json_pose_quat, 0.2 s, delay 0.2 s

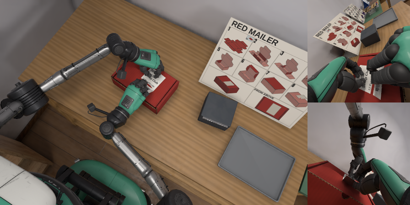R 547 -1 109, 77 -7 -63, 63 -5 78, 6, tips 15 33 125, 23 55 124, 6 53 125, -10 43 56, -22 42 51. L 620 -7 90, 4 -9 -99, -49 87 -10, 7, tips 19 -36 124, 24 -58 126, 6 -59 126, -10 -40 66, -21 -39 59. Base. Camera 234 -216 960, 30 16 -94, 49 -87 2
{"right": {"position": [0.547, -0.001, 0.109], "rotation": [0.319, 0.666, 0.610, 0.287], "gripper": 0.006, "thumb": [0.015, 0.033, 0.125], "index": [0.023, 0.055, 0.124], "middle": [0.006, 0.053, 0.125], "ring": [-0.010, 0.043, 0.056], "little": [-0.022, 0.042, 0.051]}, "left": {"position": [0.620, -0.007, 0.090], "rotation": [0.009, -0.254, 0.966, -0.051], "gripper": 0.007, "thumb": [0.019, -0.036, 0.124], "index": [0.024, -0.058, 0.126], "middle": [0.006, -0.059, 0.126], "ring": [-0.010, -0.040, 0.066], "little": [-0.021, -0.039, 0.059]}, "base": [0.000, 0.000, 0.000]}

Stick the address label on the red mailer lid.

{"right": {"position": [0.512, 0.001, 0.128], "rotation": [0.320, 0.665, 0.610, 0.289], "gripper": 0.034, "thumb": [0.015, 0.019, 0.123], "index": [0.024, 0.069, 0.125], "middle": [0.006, 0.069, 0.126], "ring": [-0.010, 0.040, 0.064], "little": [-0.022, 0.041, 0.056]}, "left": {"position": [0.618, -0.004, 0.084], "rotation": [0.010, -0.254, 0.966, -0.050], "gripper": 0.009, "thumb": [0.014, -0.034, 0.124], "index": [0.024, -0.059, 0.126], "middle": [0.006, -0.058, 0.126], "ring": [-0.010, -0.040, 0.067], "little": [-0.021, -0.039, 0.060]}}
